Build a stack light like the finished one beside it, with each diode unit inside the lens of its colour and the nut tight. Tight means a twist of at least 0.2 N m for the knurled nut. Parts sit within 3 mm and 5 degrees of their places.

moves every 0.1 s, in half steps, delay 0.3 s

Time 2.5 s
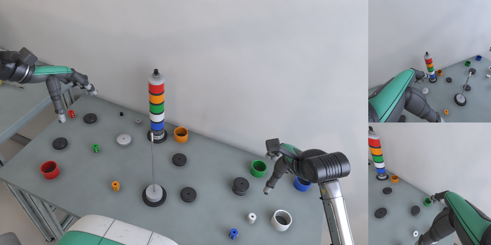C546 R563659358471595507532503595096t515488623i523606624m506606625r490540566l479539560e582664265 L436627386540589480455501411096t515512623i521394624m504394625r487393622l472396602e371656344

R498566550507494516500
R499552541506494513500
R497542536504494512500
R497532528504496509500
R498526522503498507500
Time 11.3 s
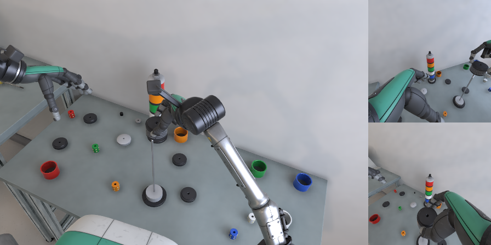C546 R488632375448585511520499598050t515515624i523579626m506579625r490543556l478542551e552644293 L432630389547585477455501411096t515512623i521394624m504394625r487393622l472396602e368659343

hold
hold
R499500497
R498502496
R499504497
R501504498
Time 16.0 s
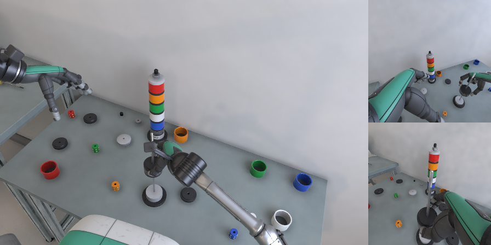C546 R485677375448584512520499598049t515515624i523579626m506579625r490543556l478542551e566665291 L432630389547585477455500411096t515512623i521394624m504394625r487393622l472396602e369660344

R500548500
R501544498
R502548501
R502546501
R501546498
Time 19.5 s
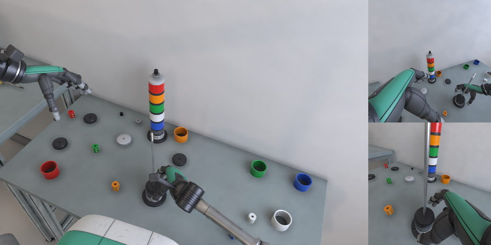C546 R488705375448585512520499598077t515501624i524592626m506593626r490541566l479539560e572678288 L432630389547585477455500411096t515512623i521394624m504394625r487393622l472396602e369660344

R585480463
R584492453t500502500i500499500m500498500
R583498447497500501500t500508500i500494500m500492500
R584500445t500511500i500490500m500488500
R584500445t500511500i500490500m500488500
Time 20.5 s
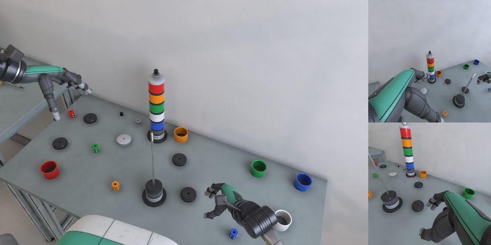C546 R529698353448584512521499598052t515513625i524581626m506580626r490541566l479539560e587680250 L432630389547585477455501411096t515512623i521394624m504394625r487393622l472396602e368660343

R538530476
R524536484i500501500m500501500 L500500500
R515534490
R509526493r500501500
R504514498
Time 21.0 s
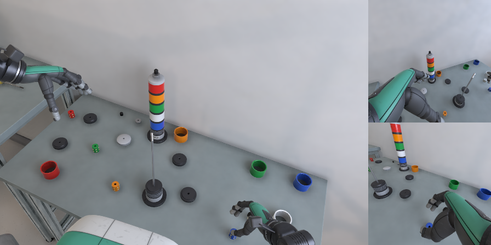C546 R547703342447584511520500598047t515516624i524578626m506577626r490540566l479539560e587682232 L432630389547585477455501411096t515512623i521394624m504394625r487393622l472396602e368659343

hold
hold
hold
R500504500
R500510500
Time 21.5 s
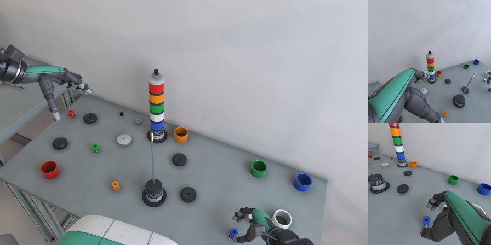C546 R549708341447584510520501598047t515515625i524578625m506578625r490540566l479539560e586683229 L432630389547585477455501411096t515512623i521394624m504394625r487393622l472396602e368660343

R498520499
R498526499
R498524499
R500518500
R500514500
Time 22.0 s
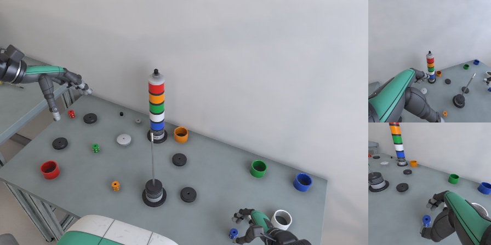C546 R549711341448585510520501598047t515515625i524578625m506578625r490540566l479539560e586683229 L432630389547585477455501411096t515512623i521394624m504394625r487393622l472396602e368659343

R499510502
hold
hold
hold
Rt500505500i500495500m500495500
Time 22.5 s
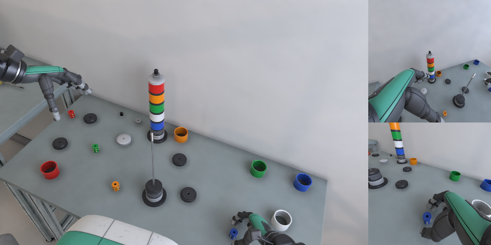C546 R549716341448584510520501598047t515515625i524578625m506578625r490540566l479539560e586684229 L432630389547585477455501411096t515512623i521394624m504394625r487393622l472396602e368660343

hold
Rt500505500i500495500m500495500
Rt500505500i500495500m500495500
Rt500505500i500495500m500495500
Rt500505500i500495500m500495500
Rt500505500i500495500m500495500
Rt500505500i500495500m500495500
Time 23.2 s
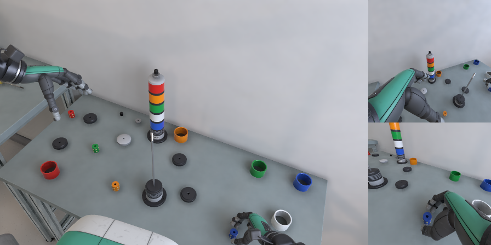C546 R549716341448584510520501598037t515520625i524572625m506572625r490540566l479539560e586684229 L432630389547585477455500411096t515512623i521394624m504394625r487393622l472396602e368660343

Rt500505500i500495500m500495500
Rt500505500i500495500m500495500
Rt500501500i500499500m500499500
Rt501507498i499498499m500498499r500500499
Rt501512496i499495498m500496497r500500497l501500498
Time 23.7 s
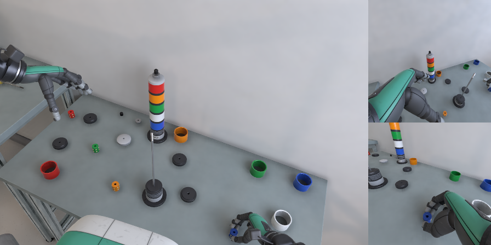C546 R549716341448584510520501598021t515528625i524564626m506564625r490540566l479539560e586684229 L432630389547585477455501411096t515512623i521394624m504394625r487393622l472396602e368660343

Rt501516495i499493498m500493497
Rt501514496r500500497l501501497
Ri499492497r500500497l501500497
Rr500500497
Ri498492498r500500497l500500498
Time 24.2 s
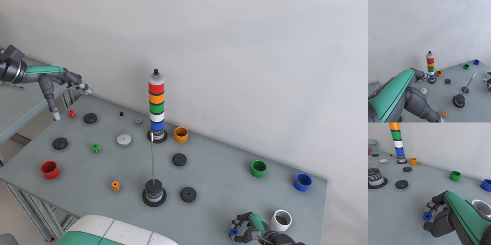C546 R549716341448584510520501598018t515530624i524563625m506563625r490541564l479539558e586684229 L432630389547585477455500411096t515512623i521394624m504394625r487393622l472396602e368660343

hold
R500492500r500501497l500500498
R500476500
R500456500r500501498l500501498
R500440500e501484505
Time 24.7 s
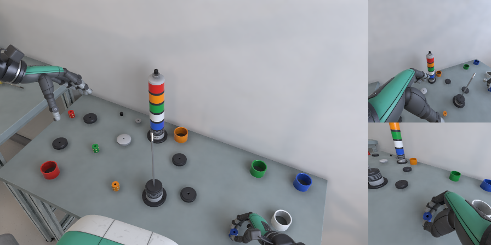C546 R549716341448584510520501598017t515530624i524563625m506563625r490540560l479539555e586684229 L432630389547585477455501411096t515512623i521394624m504394625r487393622l472396602e368660343

R493426503r499501498
R481416508
R467416515r499501499l500501499
R457416525
R448418529e500472566
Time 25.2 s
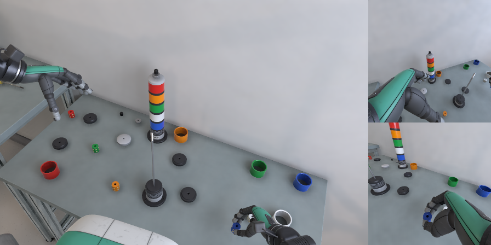C546 R548703341448584511520500598017t515530624i524563626m506562625r490542557l479540552e587681231 L432629389547585477455501411096t515512623i521394624m504394625r487393622l472396602e368659343

R444420532
R440422534
R442420535
R443420536
R444418534e473450568
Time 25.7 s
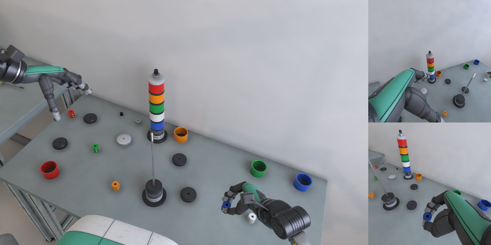C546 R537682348448585510520501598017t515530624i524563626m506562625r490542556l478541551e587675246 L432630389547585477455500411096t515512623i521394624m504394625r487393622l472396602e368660343

R447420534
R447420534
R447420534
R444420534
R443422533
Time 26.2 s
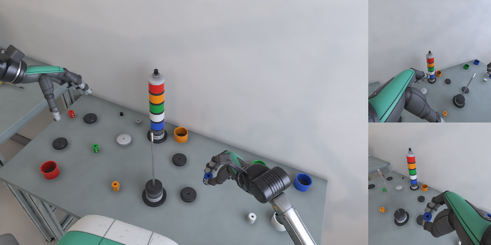C546 R523661358448585510520501598017t515530624i524562626m506562625r490542556l478541551e581664265 L432630389547585477455500411096t515512623i521394624m504394625r487393622l472396602e369660344

R440424534
R439436531
R438452526
R442470523
R448482520e461476519
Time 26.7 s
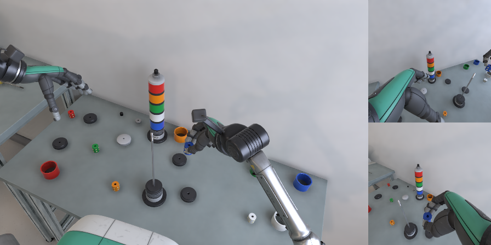C546 R508640367448585510520501598017t515530624i524562626m506562625r490542556l478541551e568650281 L432630389547585477455501411096t515512623i521394624m504394625r487393622l472396602e368660343

R459490515
R469492509
R481496508
hold
hold
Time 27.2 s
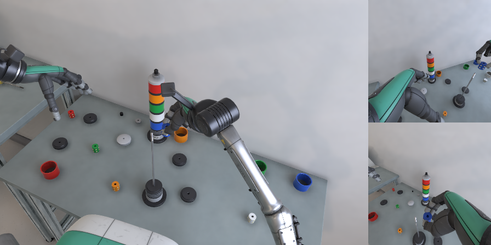C546 R494633373448585510520501598017t515530624i523562626m506562625r490542556l478541551e555642288 L432630389547585477455501411096t515512623i521394624m504394625r487393622l472396602e368659343

hold
hold
hold
R494500499501500498500
R489502498
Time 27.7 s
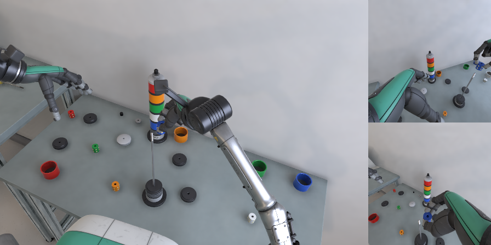C546 R492632375448585510520501598017t515530624i523562626m506562625r490542556l478541551e554642290 L432630389547585477455500411096t515512623i521394624m504394625r487393622l472396602e368659343

R482504499502500497500
R478506498501500494500
R478506498
R481504500502500497500
R486504501
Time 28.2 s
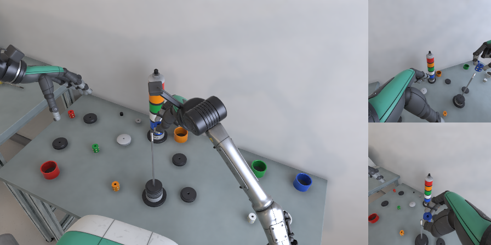C546 R489633375449585511520499598017t515530624i523562626m506562625r490542556l478541551e553642290 L432630389547585477455500411096t515512623i521394624m504394625r487393622l472396602e368659343

R490504501501500498500
R496502500
hold
hold
hold
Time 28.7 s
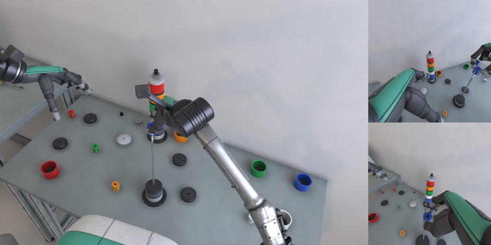C546 R485634375452587512520498598017t515530624i523562626m506562625r490542556l478541551e551641291 L432630389547585477455500411096t515512623i521394624m504394625r487393622l472396602e368659343

hold
R499500502
hold
R499502502
R502504501
R501506498
R501506498
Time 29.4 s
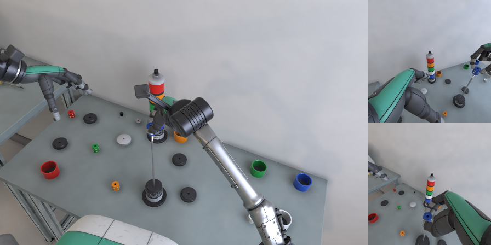C546 R485635375452587512520498598017t515530624i523562626m506562625r490542556l478541551e551641291 L432630389547585477455500411096t515512623i521394624m504394625r487393622l472396602e368659343

R500506500
R498508499
R498504499
hold
hold
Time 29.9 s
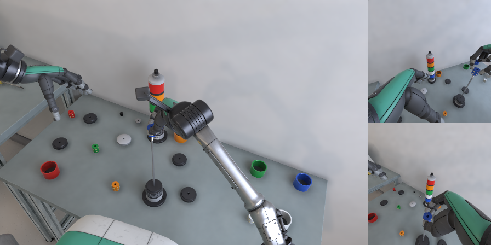C546 R485636375452587512520498598017t515530624i523562626m506562625r490542556l478541551e551642291 L432630389547585477455501411096t515512623i521394624m504394625r487393622l472396602e368659343

hold
R501506498
R501512498
R501522498
R499530497
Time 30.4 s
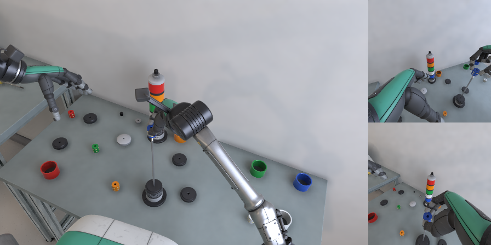C546 R485637375452587512520498598017t515530624i523562626m506562625r490542556l478541551e552642291 L432630389547585477455501411096t515512623i521394624m504394625r487393622l472396602e368659343

R498540499
R500546500
R501552498
R499554497
R498552499
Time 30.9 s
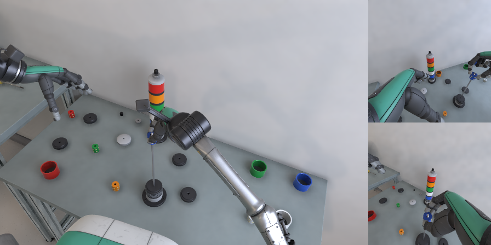C546 R485645375452587512520498598017t515530624i523562626m506562625r490542556l478541551e555645291 L432630389547585477455500411096t515512623i521394624m504394625r487393622l472396602e368659343

R498552499
R500552500e515516495
R500552500
R498552499
R498546499
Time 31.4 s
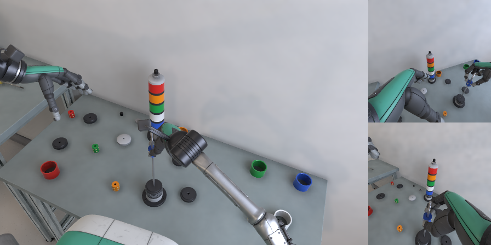C546 R485659375452587512520498598017t515530624i523562626m506562625r490542556l478541551e560651290 L432630389547585477455501411096t515512623i521394624m504394625r487393622l472396602e368659343

R499550497
R498552499
R500554500
R500552500
R498550499
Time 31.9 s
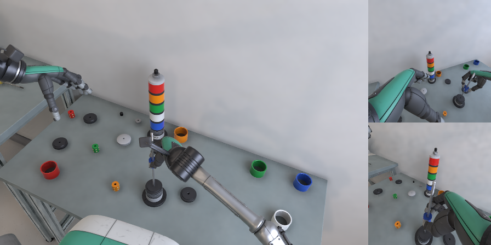C546 R485672375452587512520498598017t515530624i523562626m506562625r490542556l478541551e564656289 L432629389547585477455501411096t515512623i521394624m504394625r487393622l472396602e369660344

R498550499
R498550499
R498552499
R498546499
R498540499
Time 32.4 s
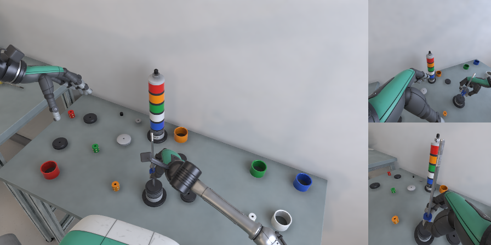C546 R485685375452587512520498598017t515530624i523562626m506562625r490542556l478541551e567662289 L432630389547585477455501411096t515512623i521394624m504394625r487393622l472396602e369660344

R498532499
R498524499t503513497i499492497m499493497r500501500e501504498
R498516499
R498508499
R498506499
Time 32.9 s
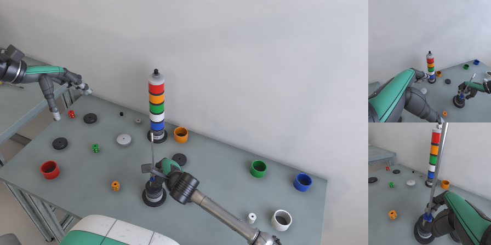C546 R485697375452587512520498598017t514530624i523562626m506562625r490542556l478541551e568667290 L432630389547585477455500411096t515512623i521394624m504394625r487393622l472396602e369660344

R498502499
hold
hold
Rt501510497i499494498m500495498
Rt500503499i500498499m500498499
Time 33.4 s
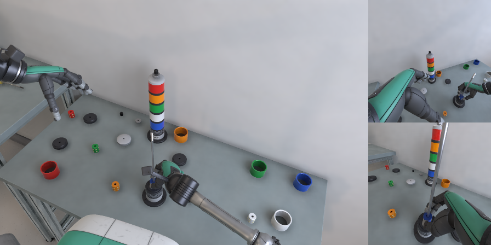C546 R485699375452587512520498598017t515530625i524562625m505562625r490543556l478541551e568667289 L432630389547585477455500411096t515512623i521394624m504394625r487393622l472396602e369660344

Rt500499500i500501500m500501500
Rt500499500i500501500m500501500
Rt500498500i500502500m500502500
Rt500498500i500502500m500502500
Rt500494500i500505500m500506500r500499501l500499501
Rt500490500i500510500m500512500r500500503l501498503
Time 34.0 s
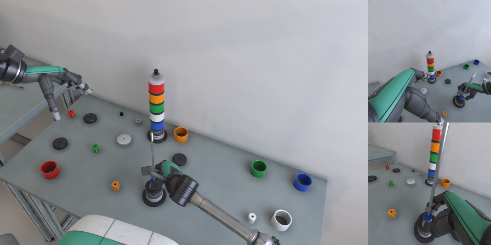C546 R485699375452587512520498598020t515529625i524564625m505564625r490543556l478541551e568667289 L432630389547585477455500411096t515512623i521394624m504394625r487393622l472396602e369660344

Rt500491500i500510500m501510500r500498506l500498505
Rr500499503
Rr500497504l500500502
Rr500498503l501500502
Rr500499503
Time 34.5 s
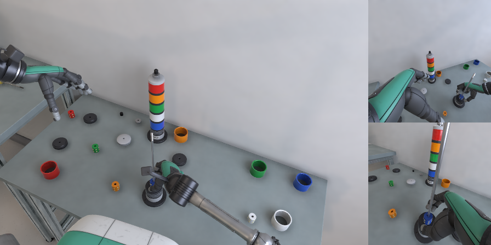C546 R485699375452587512520498598042t515519625i524575625m506576625r490541561l478539555e568667290 L432630389547585477455501411096t515512623i521394624m504394625r487393622l472396602e369660344

Rr500500502
Rl500500502
Rr500501502
hold
R503498499
R514494499
R528488496
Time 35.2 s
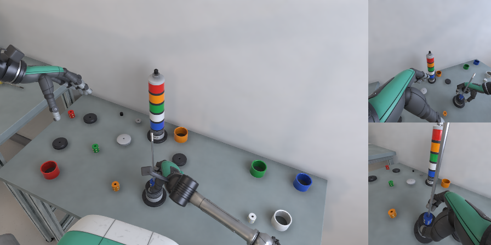C546 R485699375452587512520498598044t515517624i524576625m506576625r490540566l479539559e568667289 L432630389547585477455500411096t515512623i521394624m504394625r487393622l472396602e369660344

R546482493
R560478489
R577478492500506500500
R586480496500512500500
R594488503500518500500
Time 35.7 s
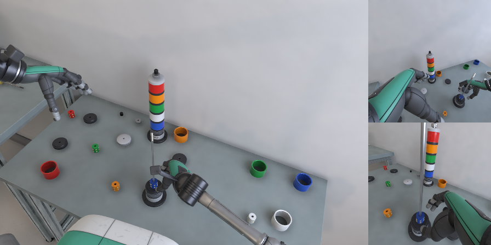C546 R492696374452587512520498598044t515517624i524576625m506576625r490540566l479539559e571667286 L432630389547585477455501411096t515512623i521394624m504394625r487393622l472396602e369660344

R596496506500524500500e524500456
R597500509499526502500
R595498508499526502500t500497500i500503500m500503500
R597500509500528500500t500492500i500508500m500508500
R598498512500528500500t500486500i500513500m500513500
